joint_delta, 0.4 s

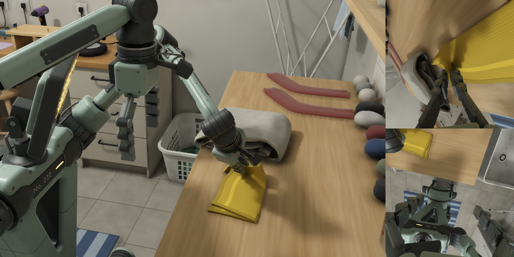R joints 160 23 -116 81 -29 108 -127, 398 -86 268, 0 0 -100, 0 -100 0, 116. L joints 140 21 -131 98 -76 94 36, 566 223 44, 21 58 -79, -27 -74 -62, 9. Torso joints 226. Camera 628 -669 629, -20 86 -47, 97 23 2

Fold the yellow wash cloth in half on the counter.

L508491488500479514497549
